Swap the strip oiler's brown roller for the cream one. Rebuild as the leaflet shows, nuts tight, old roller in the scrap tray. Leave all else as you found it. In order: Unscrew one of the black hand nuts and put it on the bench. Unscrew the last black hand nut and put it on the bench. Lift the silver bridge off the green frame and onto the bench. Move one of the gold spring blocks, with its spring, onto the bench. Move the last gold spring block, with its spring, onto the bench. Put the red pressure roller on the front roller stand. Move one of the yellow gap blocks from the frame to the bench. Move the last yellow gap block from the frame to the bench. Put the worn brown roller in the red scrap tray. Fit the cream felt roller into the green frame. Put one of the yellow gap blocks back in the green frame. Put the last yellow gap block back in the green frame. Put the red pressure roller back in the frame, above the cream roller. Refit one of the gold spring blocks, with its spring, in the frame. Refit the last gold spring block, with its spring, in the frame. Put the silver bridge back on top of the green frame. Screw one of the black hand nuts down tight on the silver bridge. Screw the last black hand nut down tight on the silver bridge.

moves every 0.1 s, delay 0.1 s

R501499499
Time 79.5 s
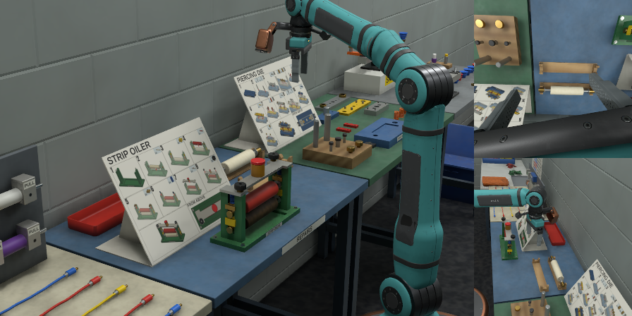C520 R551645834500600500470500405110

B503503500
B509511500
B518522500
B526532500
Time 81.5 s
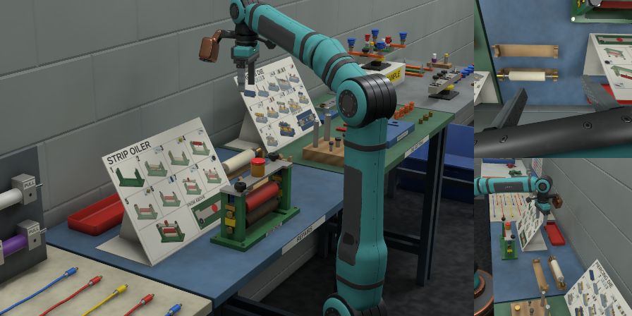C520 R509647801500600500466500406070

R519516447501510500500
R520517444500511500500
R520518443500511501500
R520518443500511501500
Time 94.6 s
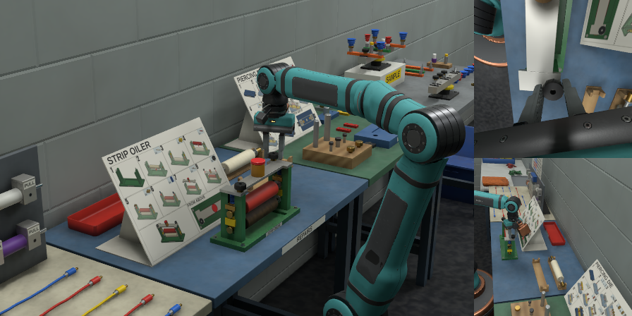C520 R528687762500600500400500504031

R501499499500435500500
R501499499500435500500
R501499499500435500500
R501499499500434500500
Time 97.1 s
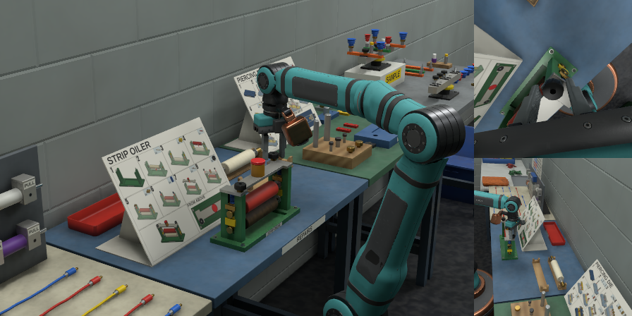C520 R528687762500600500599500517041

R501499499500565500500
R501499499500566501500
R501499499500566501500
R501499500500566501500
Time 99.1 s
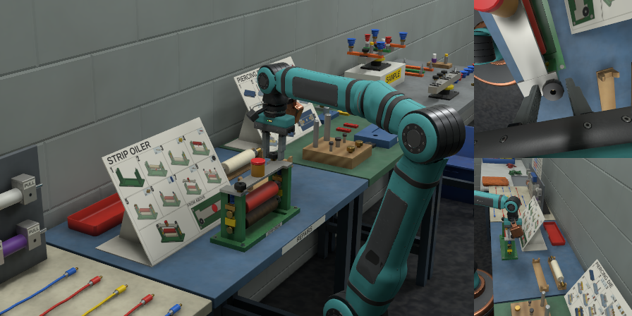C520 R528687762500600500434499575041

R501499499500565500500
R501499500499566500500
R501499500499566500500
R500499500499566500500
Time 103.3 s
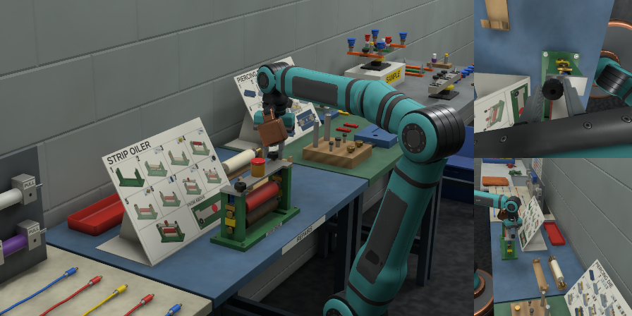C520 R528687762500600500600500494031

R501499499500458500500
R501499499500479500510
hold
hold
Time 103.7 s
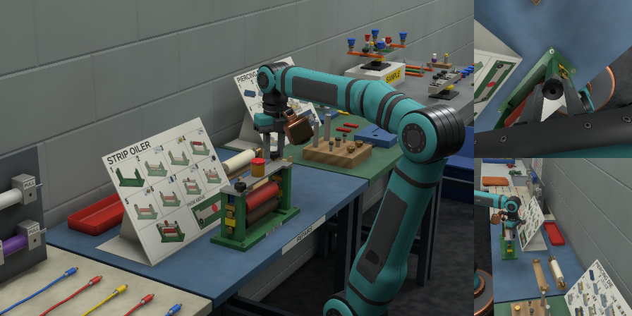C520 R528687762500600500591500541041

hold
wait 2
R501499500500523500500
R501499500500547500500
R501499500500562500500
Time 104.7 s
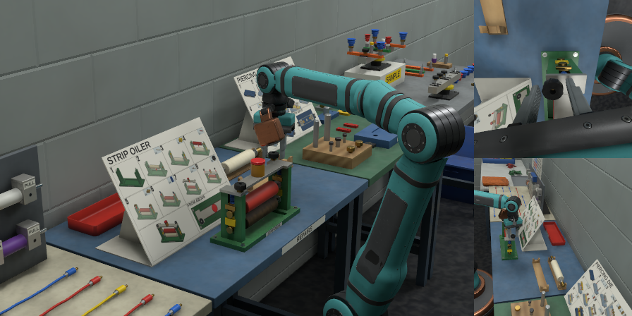C520 R528687762500600500585500447041

R501499499500565500500
R501499500500565500500
R501499500501566501500
R501499500501566500500
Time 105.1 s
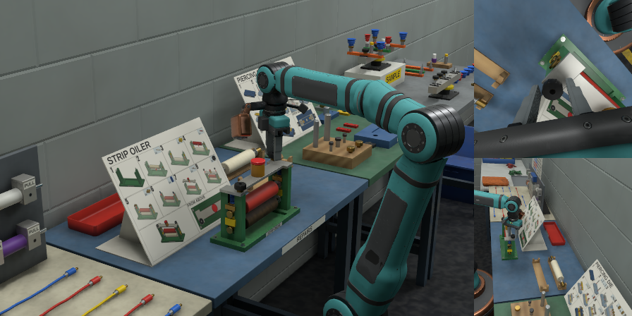C520 R528686762500600500518499402041

R501499499501566500500
R501500499500565500500
R501500499500565501500
R501499500500565501500
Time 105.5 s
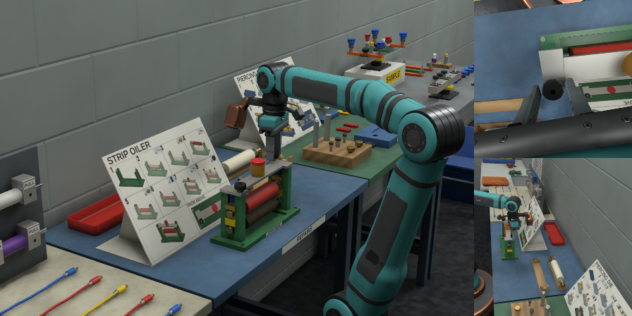C520 R528687762500600500439500421041

R500499500501566500500
R500499500500566500500
R501499499500566500500
R501499499500565500500
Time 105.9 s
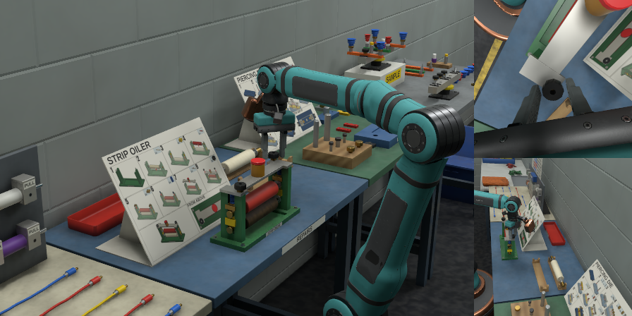C520 R528687762500600500400500492041

R501499499500565499500
R501499500500565499500
R501499500500566500500
R501499500500566500500
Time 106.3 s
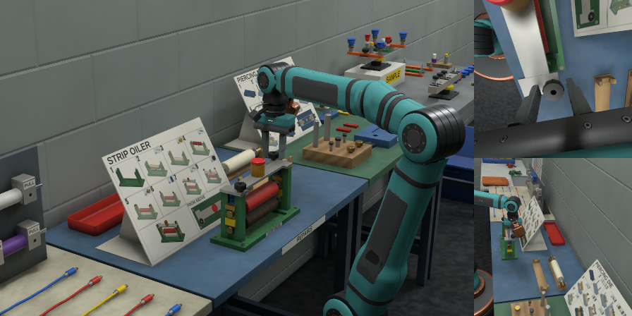C520 R528687762500600500427500568041

R501499499500566500500
R500499500500565500500
R500499500500565500500
R501499500500565500500
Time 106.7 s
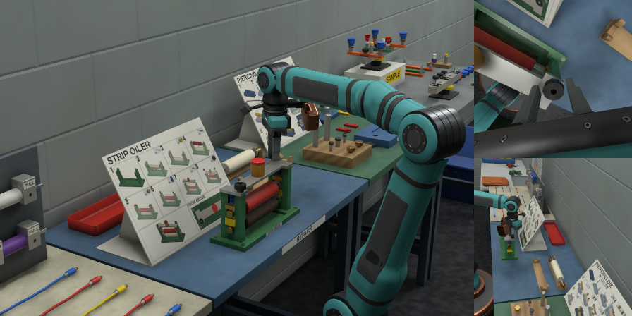C520 R528687762500600501501499600041

R501499500499562500500
R501499499499543500500
hold
hold
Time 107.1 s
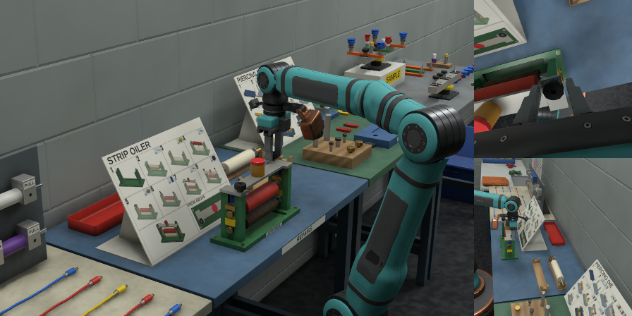C520 R528687762500600500563500578041

R501499500500500500460
hold
hold
hold
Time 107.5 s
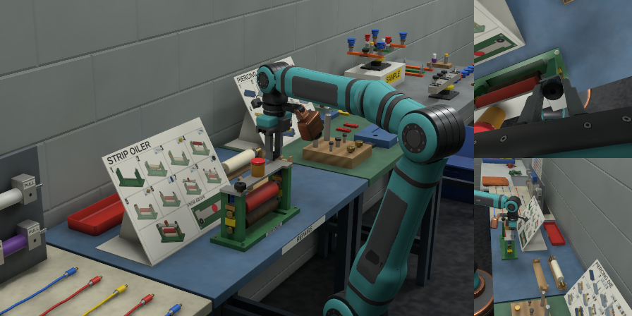C520 R528687762500600500564500577031

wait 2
R501499499500477500500
R501499499500454500500
R501499499500438500500
R501499499500435500500
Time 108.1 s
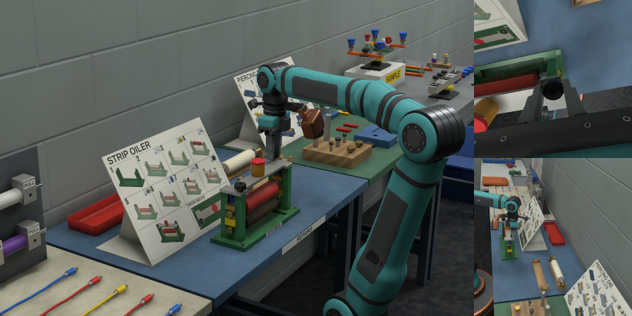C520 R528686762500600500534500594031

R501499499500434500500
R500499499500434500500
R500499499500434500500
R501499499500434500500
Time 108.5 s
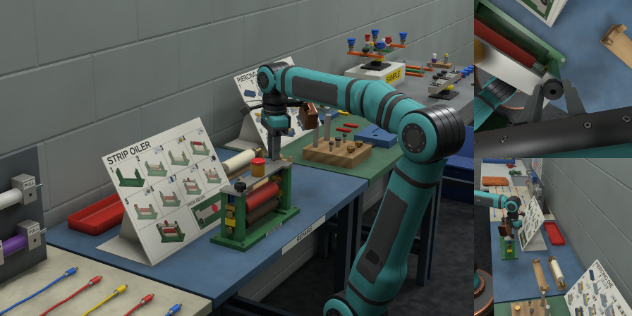C520 R528686762500600500454500589031

R501499499500434500500
R501499499500434500500
R501499499500434500500
R501499499500434500500
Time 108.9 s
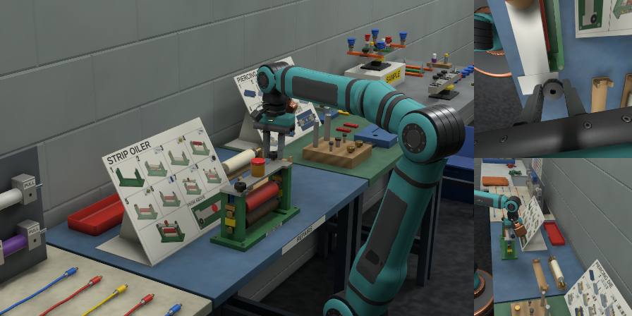C520 R528686762500600500403500526031

R501499499500434500500
R501499499500434500500
R501499499500434500500
R501499499500434500500
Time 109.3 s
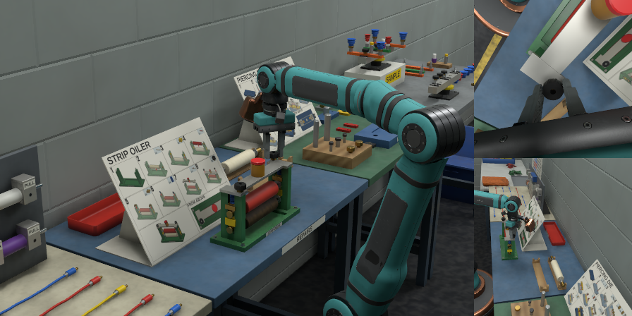C520 R528686762500600500416500446031

R501499499500434500500
R501499499500434500500
R501499499500434500500
R501499499500435500500
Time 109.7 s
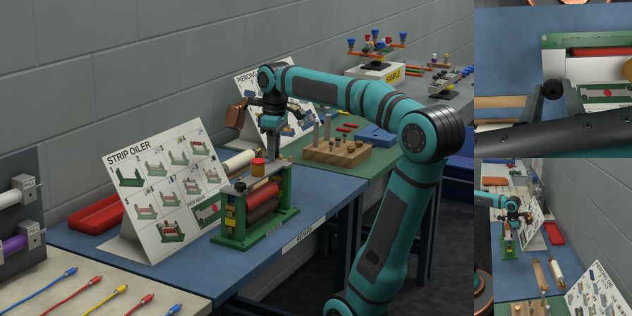C520 R528686762500600500484500401031

R501499499500435500500
R501499499500435500500
R501499499500434500500
R501499499500434500500
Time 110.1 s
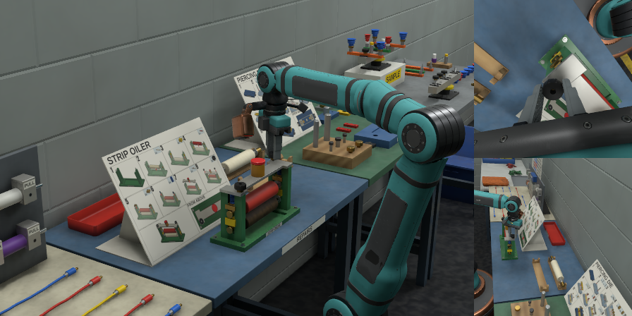C520 R528686762500600500562500421031

R501499499500434500500
R501499499500435500500
R501499499500435500500
R501499499500438500500
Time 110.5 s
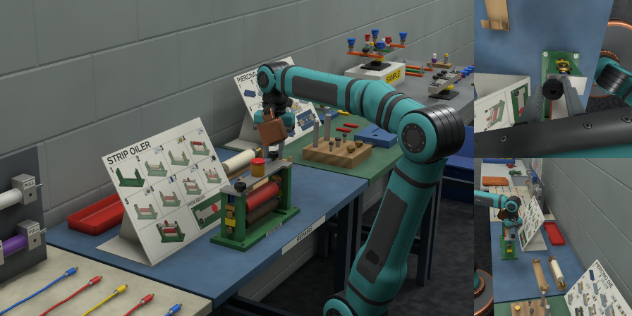C520 R528686762500600500600500493031

R501499499500457500500
R501499499500479500510
R501499499500495500509
hold
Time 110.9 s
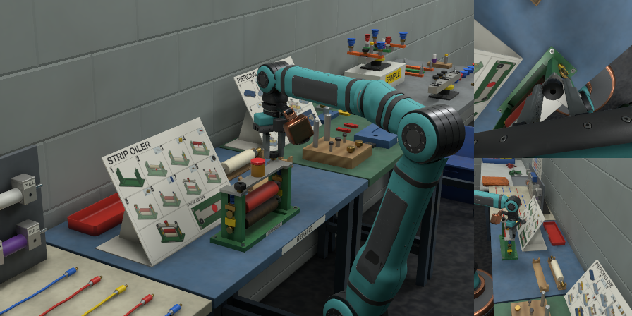C520 R528686762500600500591500540041

hold
hold
hold
R501499500500523501500
R501499500500546501500
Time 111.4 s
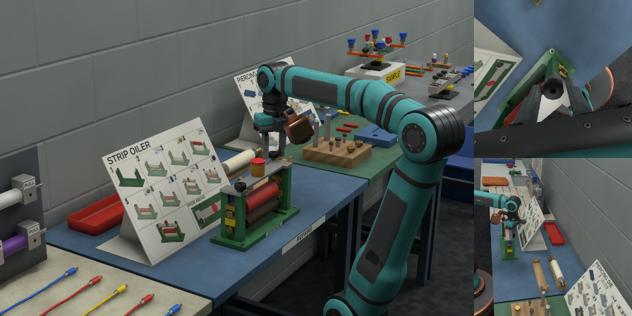C520 R528686762500600500594500533040

R501499500500562500500
R501499500500565500500
R500499500500565500500
R501499499500565500500
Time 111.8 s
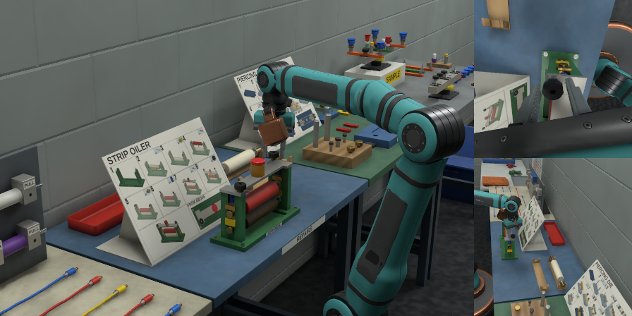C520 R528686762500600500590500456040

R501499499500565500500
R501499499500566501500
R501499500501566501500
R501500500501566501500
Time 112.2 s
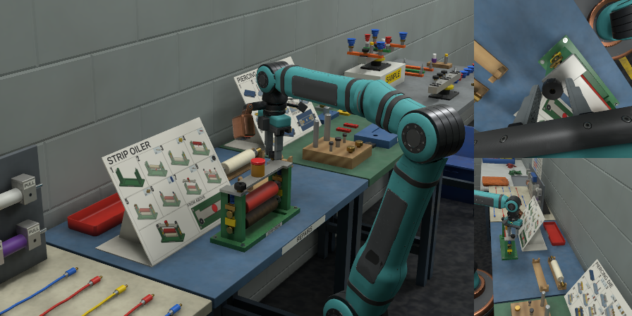C520 R528686762500600500528500404040

R501500500500565500500
R501499499500565500500
R501499499500565500500
R501499499501565500500
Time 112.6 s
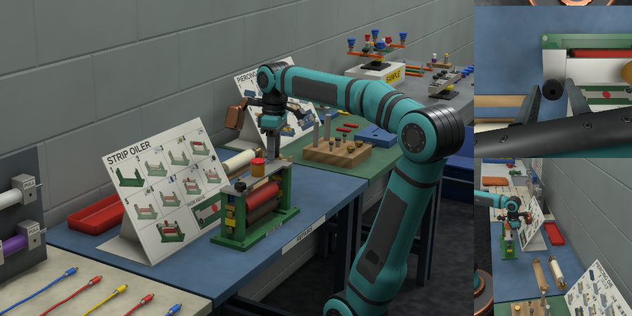C520 R528686762500600500448500415040

R501499500501565500500
R501499500500566500500
R501499500500566501500
R501499499500565500500
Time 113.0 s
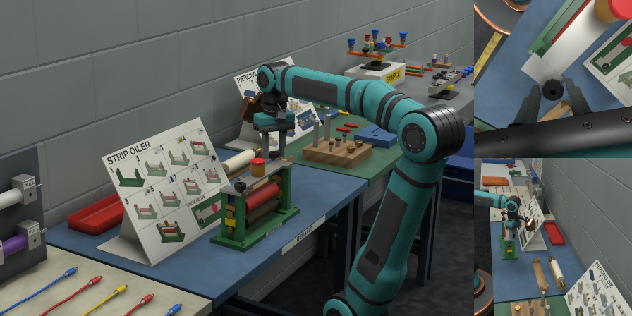C520 R528686762500600500402500481040

R501499499500565500500
R500499500500565500500
R500499500500566500500
R501499500500566499500
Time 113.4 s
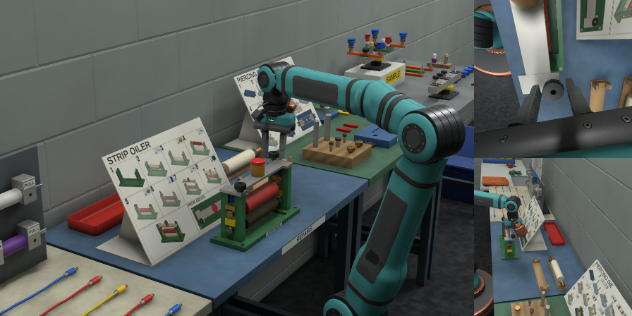C520 R528686762499600500420500560040

R501499499500565499500
R501499500500565500500
R501499500500565500500
R501499500500566500500
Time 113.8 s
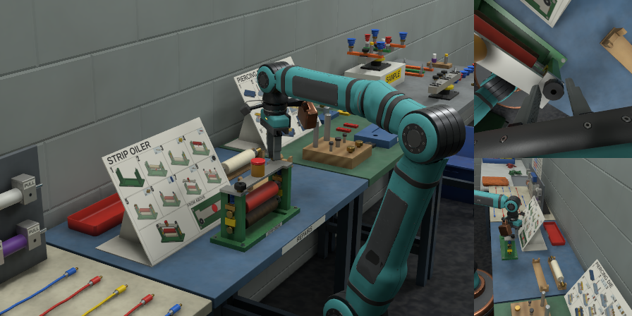C520 R528686762500600500490500599040

R501499499500565500500
R501499499500562500500
R501499500499542500500
R501499500499521500500
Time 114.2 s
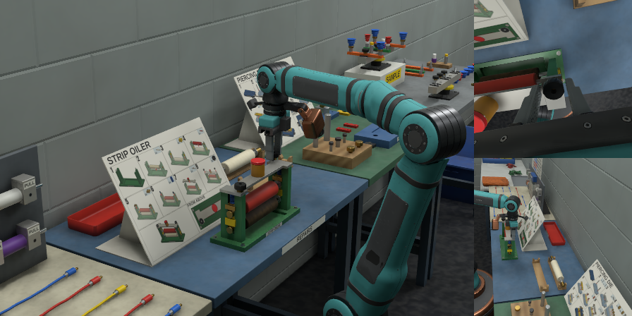C520 R528686762500600501560499580040

hold
R501499499500500500460
hold
hold
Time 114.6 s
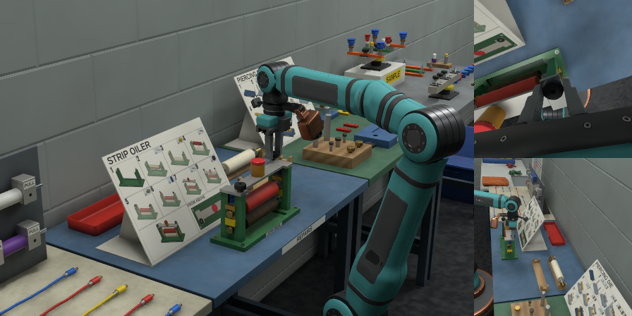C520 R528686762500600500564500577031

hold
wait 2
R500499499500478500500
R500499499500456500500
R500499499500440500500
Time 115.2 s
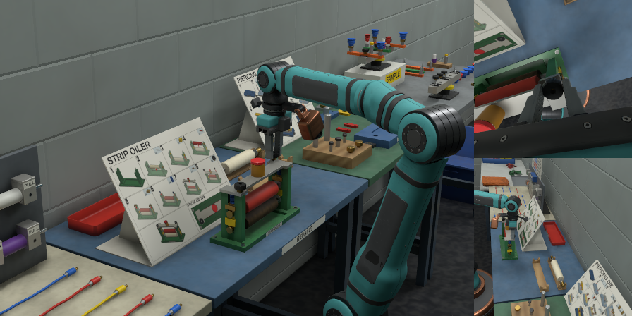C520 R528686762500600500552500585031

R500499499500437500500
R500499499500436500500
R500499499500436500500
R500499499500436500500
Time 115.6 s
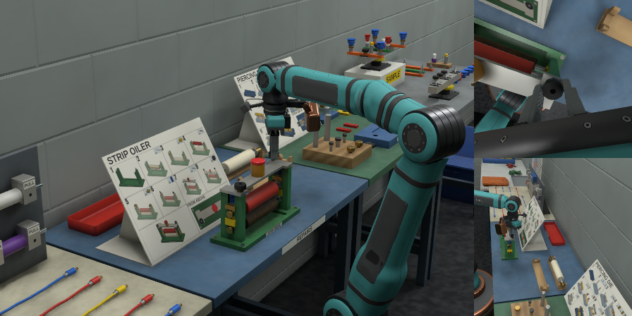C520 R528686762500600500476500597031

R500499499500436500500
R500498499500436500500
R500498499500436500500
R500498499500436500500
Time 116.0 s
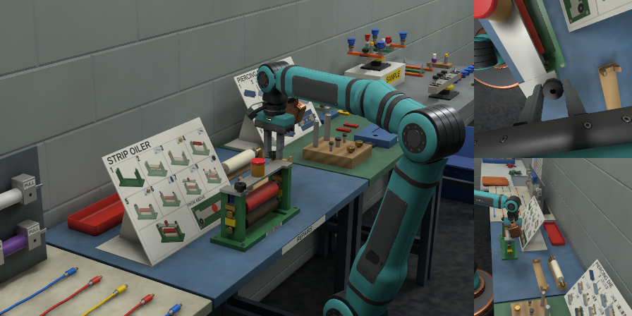C520 R528686762500600500414500550031

R501498498500436500500
R501498498500436500500
R501498498500436500500
R501498498500436500500
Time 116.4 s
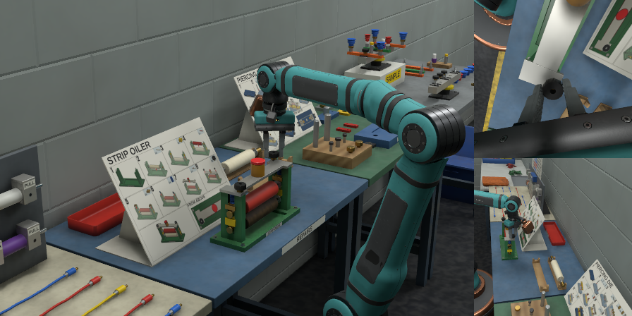C520 R528686762500600500404500473031

R501498498500436500500
R501498498500436500500
R501497499500436500500
R501497499500436500500
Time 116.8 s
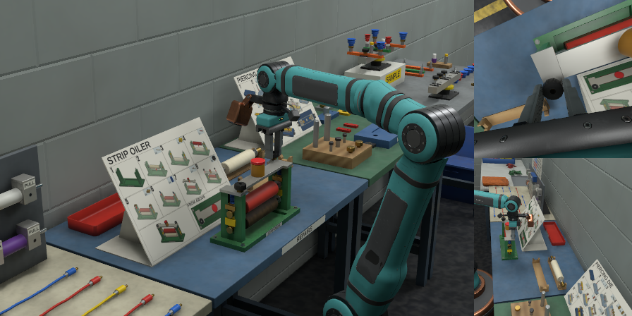C520 R528686762500600500453500412031

R501498499500440500500
R501499499500460500500
R501499500500481500500
hold
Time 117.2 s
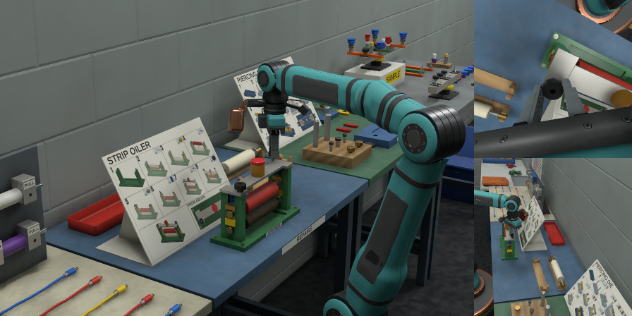C520 R528685762500600501515501401031

hold
hold
R501491499
R500484500500502500500
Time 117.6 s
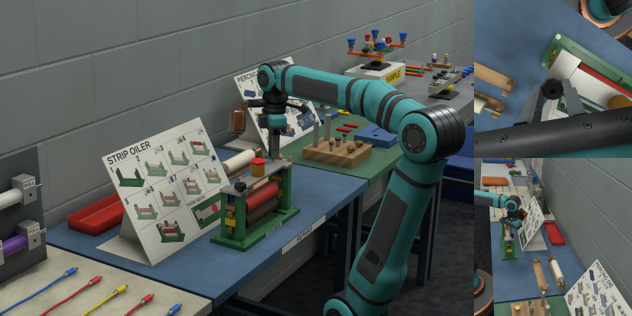C520 R528685762500600500517500401031

R496485504500509500500
R491492508500518500500
R487504512500527500500
R484513514500533500500
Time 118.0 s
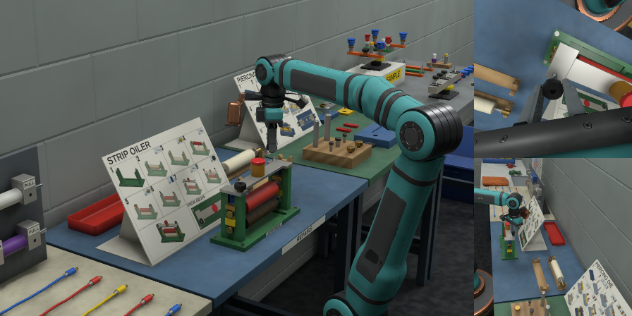C520 R525682764500600500498500400031

R484520514500536500500
R485523513500537500500
R487525512500537501500
R489525510500537501500
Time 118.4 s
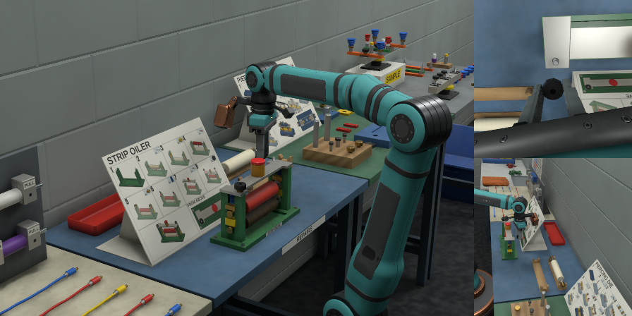C520 R519690770500600500453500412031

R489526509501538501500
R490528509501538500500
R491529508501537500500
R491529508500537500500
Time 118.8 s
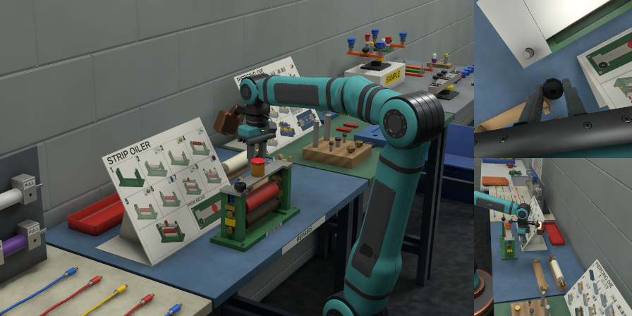C520 R515700773500600500418500443031

R491529507500537500500
R492530507500538500500
R492533507500536500500
R493535506500533500500
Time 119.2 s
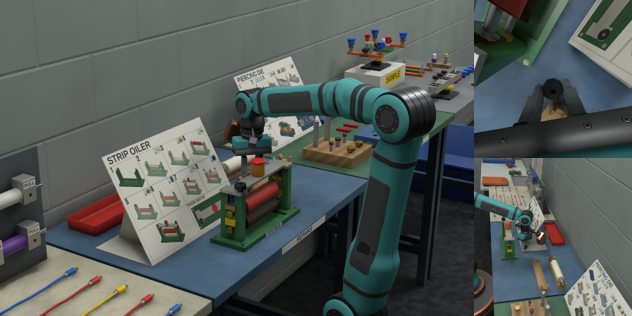C520 R512712776500600500401500487031

R495532504501523500500
R498526501501513500500
R500515500
hold
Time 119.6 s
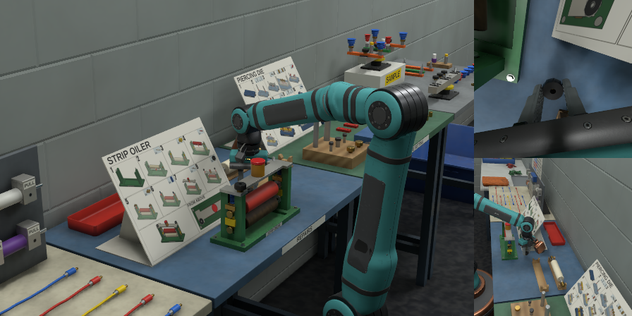C520 R510722777500600500400500509031

hold
R500499499
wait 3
R501502500
R501505500
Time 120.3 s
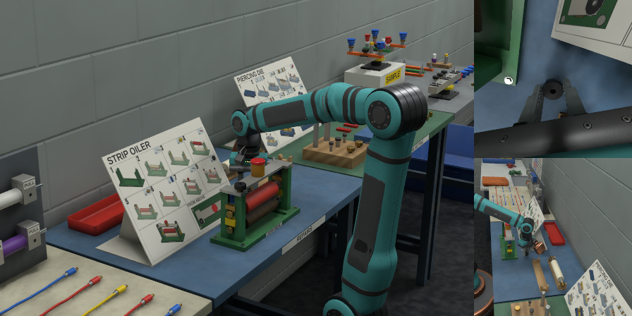C520 R510723777500600500400500509031

R501508500
R501508500500501500500
R501505499
R501502499500500500515
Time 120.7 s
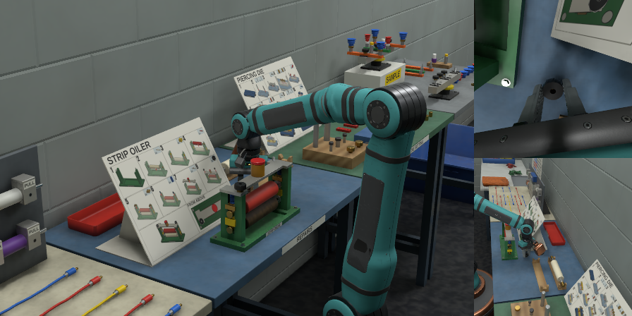C520 R510726777500600500400500510031

hold
hold
hold
hold
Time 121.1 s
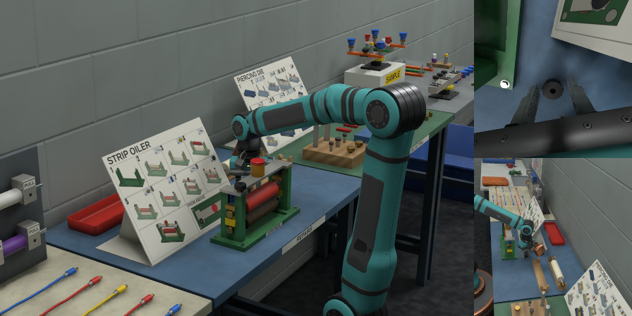C520 R510726777500600500400500509046

hold
R501491499
R501481499
R500466496
R500455493
R499446486500501500500
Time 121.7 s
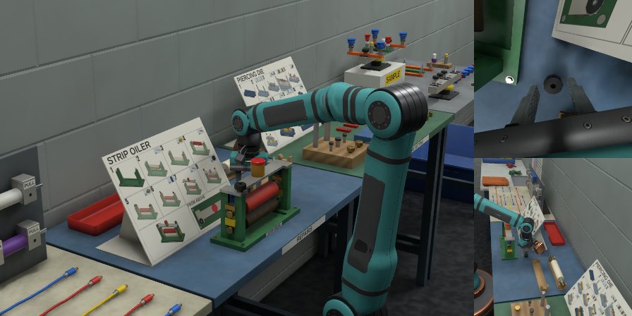C520 R510718777500600500400500509046

R499441480
R498440476500502500500
R499440475
R498441474
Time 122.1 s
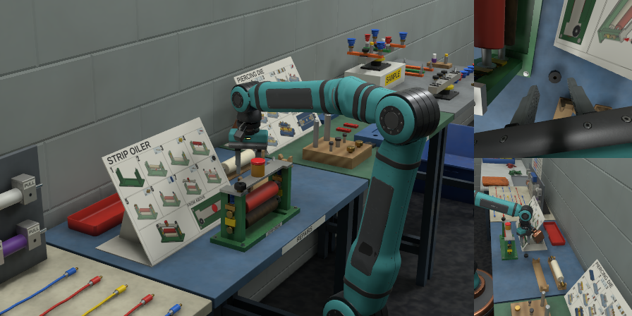C520 R509698770500600501401500511046

R498443471499501500500
R497449463
R497458455499502500500
R496472446
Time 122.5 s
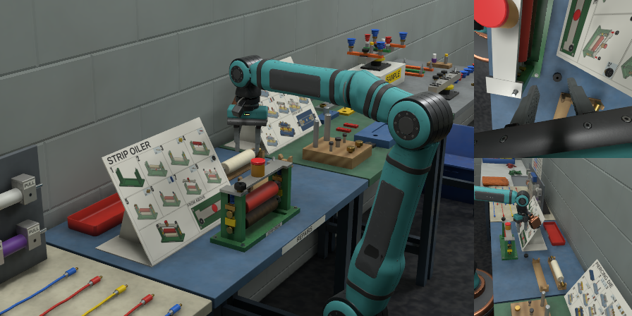C520 R508678758500600501401500512046

R495486440
R495498437500501500500
R495505436
R495509436499501501500
